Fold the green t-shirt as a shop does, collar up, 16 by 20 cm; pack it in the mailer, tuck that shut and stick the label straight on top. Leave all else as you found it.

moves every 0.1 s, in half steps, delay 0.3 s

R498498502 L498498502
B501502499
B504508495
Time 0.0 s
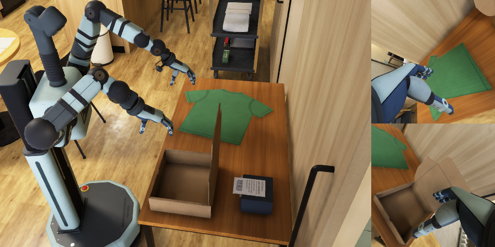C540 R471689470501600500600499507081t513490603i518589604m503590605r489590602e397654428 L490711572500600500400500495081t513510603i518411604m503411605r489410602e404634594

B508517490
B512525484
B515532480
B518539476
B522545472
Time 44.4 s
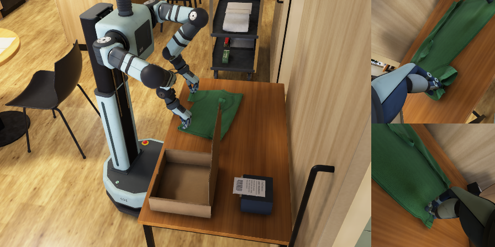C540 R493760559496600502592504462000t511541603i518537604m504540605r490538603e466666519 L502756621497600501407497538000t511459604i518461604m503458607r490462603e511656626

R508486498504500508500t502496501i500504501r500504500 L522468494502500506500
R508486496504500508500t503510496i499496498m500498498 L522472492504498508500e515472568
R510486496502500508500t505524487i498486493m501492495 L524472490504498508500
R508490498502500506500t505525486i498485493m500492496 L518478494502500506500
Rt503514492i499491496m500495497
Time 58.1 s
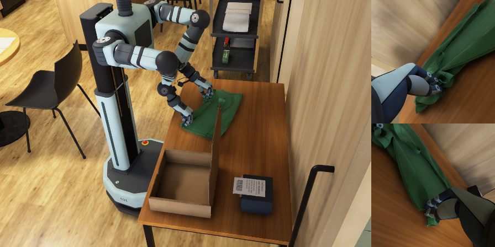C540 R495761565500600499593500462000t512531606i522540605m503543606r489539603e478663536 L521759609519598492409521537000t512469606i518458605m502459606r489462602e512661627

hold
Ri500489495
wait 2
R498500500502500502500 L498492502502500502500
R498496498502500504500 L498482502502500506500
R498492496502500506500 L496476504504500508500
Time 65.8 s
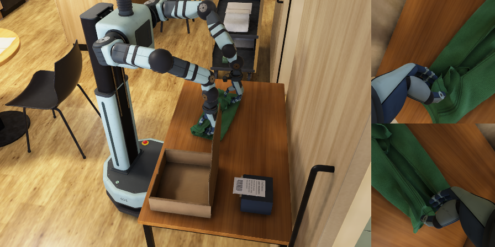C540 R516754549444580523574560470033t513517604i517562605m503563605r489562602e473656529 L548751599447582522424443531033t513483605i518438605m503438605r490438602e519655641

R509456532496480486500 L520458522490518484500
R507458538496478484500 L518460526490520482500
R505460542496478484500 L517462530490522482500
R503462542498476486500 L514466528490524484500
R505466540500472488500 L510470526488526486500
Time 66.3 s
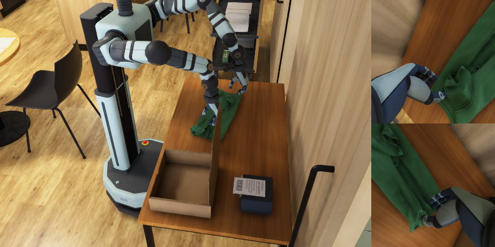C540 R520743553451586513584551479032t513517604i517562605m503561605r489562603e471647530 L554740602460589522423454544032t513483605i518438605m503438605r490438602e520645648

R505470540502472490500 L508472524486528490500e503488558
R505470540504472490500 L510474524486530492500
R505470540504470490500 L510476526486530492500
R503472540504470490500 L508476526486528492500
R503474540504472490500e500494504 L506478524486528492500
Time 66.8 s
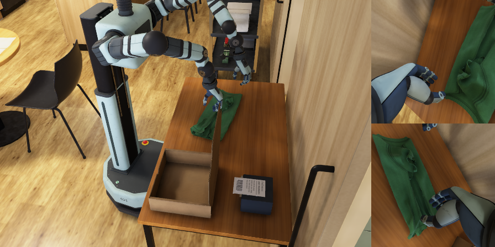C540 R522733563461592501592539500032t513517604i517562605m503561605r489562603e469640532 L559731609478596518430471566032t513483605i518438605m503438605r490438602e519637663

R501476540504472490500e500496502 L506478522486528492500
R501478538502472490500e500496504 L504482522486528492500
R501480536502474490500 L504484522486526492500
R499484536504476492500 L502486520488524492500
R499486536504476492500 L500490520488524492500
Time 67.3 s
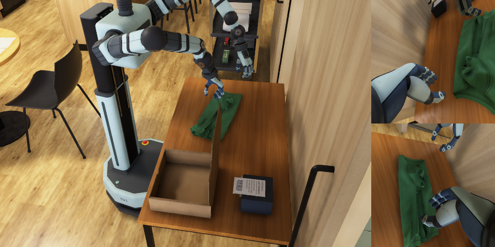C540 R524726574470595495592530527032t513517604i517562605m503561605r489562603e468636533 L562725615490599509450487586032t513483605i518438605m503438605r490438602e519635677

R499490532502478492500 L500492516488522494500
R498492528502480494500 L500492516490520494500
R496494526502482494500 L498496514492518494500
R496496522502484494500 L498496510492516496500
R496496520502488496500 L496496508494512498500
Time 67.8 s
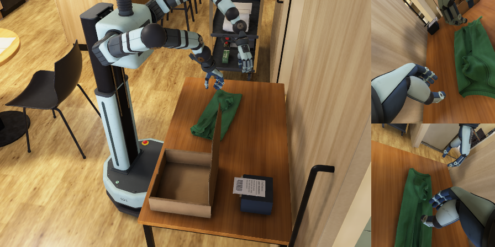C540 R524722584480598490585522548032t513517604i517562605m503561605r489562603e469634535 L564722620498600498471501596032t513483605i518438605m503438605r490438602e518637688

R496498514502490496500 L496498506496510498500
R496498508
hold
L496498500
hold
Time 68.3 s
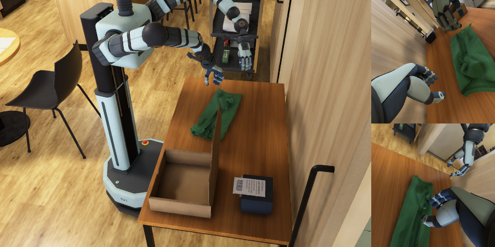C540 R524722590486598489578518560032t513517604i517562605m503561605r489562603e469634536 L564722623501600492485508599032t513483605i518438605m503438605r490438602e517639692

hold
hold
R498500496
L496498496
hold
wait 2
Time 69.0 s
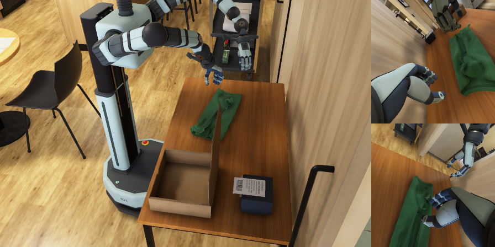C540 R524722590486599490578517561032t513517604i517562605m503561605r489562603e469634536 L564722623501600492486508599032t513483605i518438605m503438605r490438602e517639692

B500504500
B501515499
R498498502 B502529499
B503538499
L504502514498500500500 B503538499
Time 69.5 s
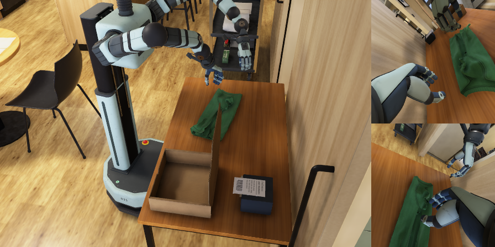C540 R525722591486599490578517561032t513517604i517562605m503561605r489562603e470634536 L564721623501600492486508599032t513483605i518438605m503438605r490438602e518639693

B502529499
B501515499
hold
hold
hold
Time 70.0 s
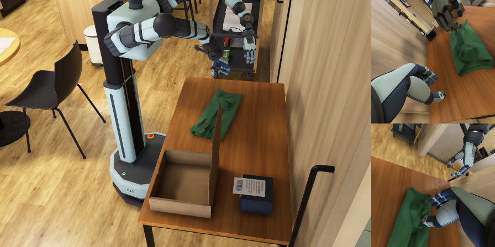C540 R533722609486598489578518560032t513517604i517562605m503561605r489562603e477634552 L573722641500600491486509599032t513483605i518438605m503438605r490438602e525639708

hold
hold
hold
hold
hold
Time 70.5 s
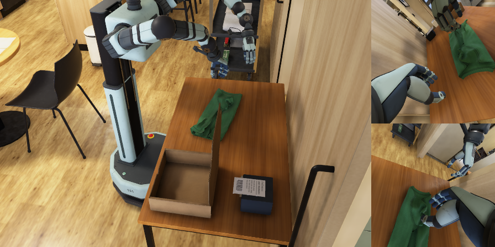C540 R532722606486599490578517560032t513517604i517562605m503561605r489562603e477634552 L572721638501600492487508599032t513483605i518438605m503438605r490438602e526639708

hold
hold
R498506502e502510502 L498506502e502512496
R498522502e502526502 L498522502e502526496
R498538500e502540500 L498536500e504542496
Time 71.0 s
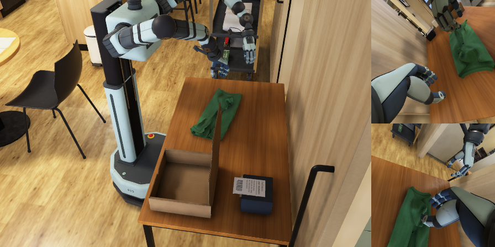C540 R532722606486599490578517560032t513517604i517562605m503561605r489562603e477634552 L572721638501600492487508599032t513483605i518438605m503438605r490438602e526639708

R498546498e504548500 L498546498e504548496
R498550498e504550500 L498550498e506550494
R498546498e504546500 L496546498e504548496
R496538500e502542500 L496538500e502542498
R496522500e498532500 L496520500e498532498
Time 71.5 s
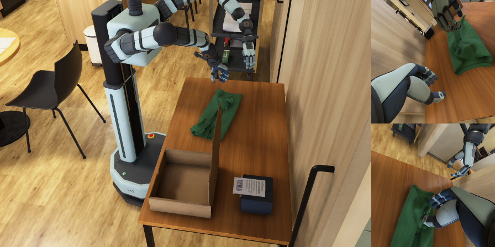C540 R532731607486599490578517560032t513517604i517562605m503561605r489562603e477642553 L572731639501600492487508599032t513483605i518438605m503438605r490438602e526646708

hold
hold
L498498500
hold
hold
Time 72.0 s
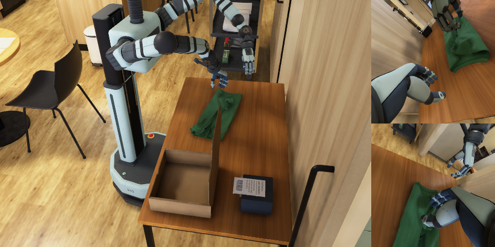C540 R532738607486599490578517560032t513517604i517562605m503561605r489562603e477651553 L572738639501600491487509599032t513483605i518438605m503438605r490438602e526655709

R498500506498494502500r500498500 L496500498496506500500t500497500i500503500m500503500r500503500
R496500514498488502500t500505500i500498500m500498500 L496502498492512500500t500495500m500501500
R498502520496484502500t500501500i500499500 L496504498490516500500t500498500i500502500r500501500
R502504524494480504500t500503500i500499500 L494506494488520500500t500497500i500502500m500501500r500501500
R505508530494478504500t500499500i500499500 L490512488486524502500t500501500i499500500
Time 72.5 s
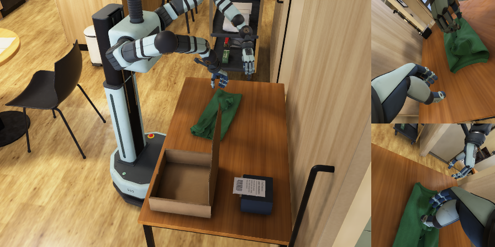C540 R532738607486598488576518562032t513517604i517562605m503561605r489561602e477651553 L572738638501599489490511599030t513482605i518440605m503440605r490439602e526655709

R505510534496476504500 L490516484484524502500
R507512536494476504500 L488520480484524500500t500501500
R509514536494476504500 L484522476484524500500
R509518538494476504500 L482524474484526500500i501500500
R509520538494476504500 L482526472486524502500
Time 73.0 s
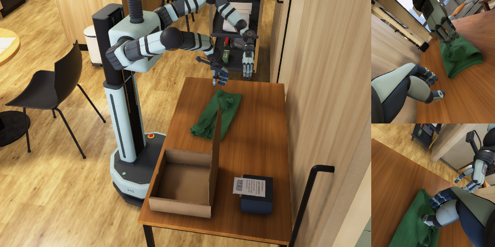C540 R534740615485597481561524575028t513519604i517560605m503560605r489560602e482651562 L570741636496597477510523597027t513480605i517441605m503441605r490441602e529663709

R511526538494478504500 L481530468486520502500
R513532538494482504500 L481532462486516502500
R513532534494486502500 L481532462488512504500
R510528526496488500500 L483530466490510504500
R504516514498492500500 L488516480
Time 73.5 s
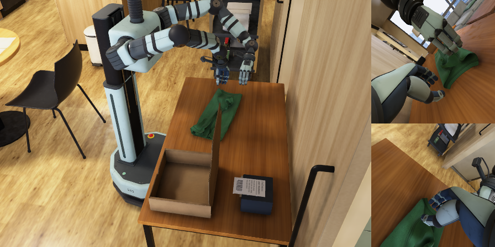C540 R537746626486595472542532585029t513518604i517560605m503560605r489560602e489655576 L566749628488593465530537588027t513480605i518441605m503441605r490441602e533676703

L492504492
L496498498
hold
hold
R498504496 L498500496
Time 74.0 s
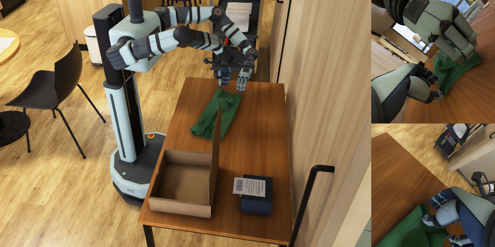C540 R539752631487594468535535587029t513519604i517560605m503560605r489560602e492661585 L563754622484591461534542584027t513480605i518441605m503441605r490441602e534685698

R496510494 L496502494
R494512494498500500500 L494504492
R494512494 L494504492
R494514492 L494504492
R494514492498500500500 L494504492
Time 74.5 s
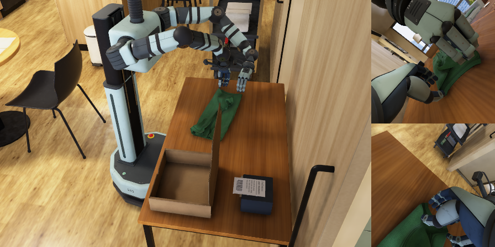C540 R539753630487594468535535587029t513518604i517560605m503560605r489560602e492661585 L563755621484591461534542584027t513480605i518441605m503441605r490441602e534685697

R494514492 L494506490
R494514492498502500500 L494506490
R492508488 L492502486
R490502486 L492498482
R492498484 L490498482500502498500
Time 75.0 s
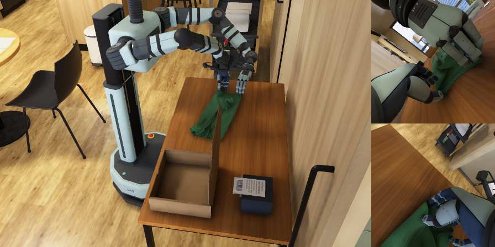C540 R538757628487593466535536586029t513519604i517560605m503560605r489560602e493663585 L562757619484591461534542584027t513480605i518441605m503441605r490441602e535687696

R492498484 L490498482
R492498486 L490498482500500500500
R492500488 L492498484
R494500488 L492498486
R494498488 L492498488
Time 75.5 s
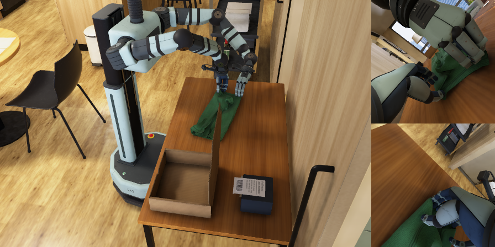C540 R537758625486593466536537586029t513518604i517560605m503560605r489560602e492663582 L561757614484591461535542584027t513480605i518441605m503441605r490441602e535687693

L494498492
hold
hold
hold
hold
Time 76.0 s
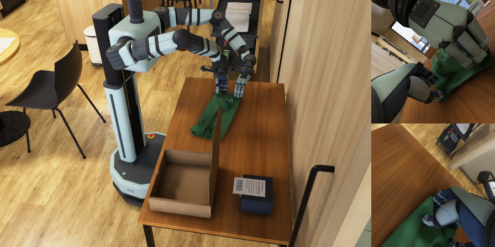C540 R536758622486593466536537586029t513518604i517560605m503560605r489560602e492662580 L560757611484591461534542584027t513480605i518441605m503441605r490441602e535687691

L496498496510500496500
L496500494520500492500
L496500494524500490500
L496500494524500490500
L494500494524500490500
L496500496522500490500
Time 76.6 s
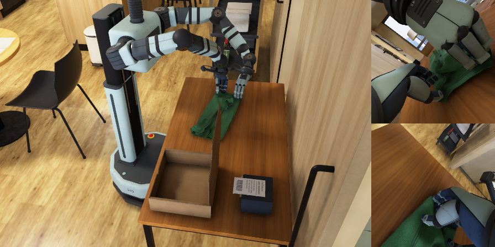C540 R536758622486593466536537586029t513518604i517560605m503560605r489560602e492662580 L559758611488595470536533587027t513480605i518441605m503441605r490441602e535683689

L498498498514500494500
hold
L496500500
hold
hold
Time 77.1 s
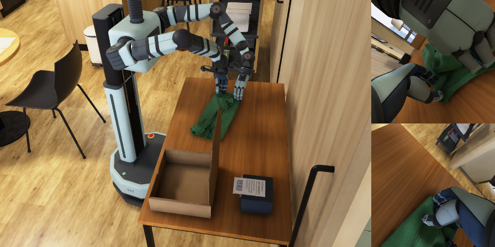C540 R536758622486593466536537586029t513518604i517560605m503560605r489560602e492662580 L559758611495599487537514592027t513480605i518441605m503441605r490441602e534674682

hold
R496500498t500503500i500497500m500496500r500496500 Lt500496500i500504500m500503500r500503500
Rt500505500i500496500m500495500r500494500e502510496 L498498500t500495500i500505500m500505500r500505500
Ri500496500m500495500r500494500 Lt500495500i500506500
Rt500504500i500496500m500495500r500494500 Lt500495500i500506500m500505500r500505500
Rt500504500i500496500m500495500r500494500 Lt500495500i500506500m500505500r500505500
Rt500504500i500495500m500495500r500494500 Lt500495500i500506500m500505500r500505500
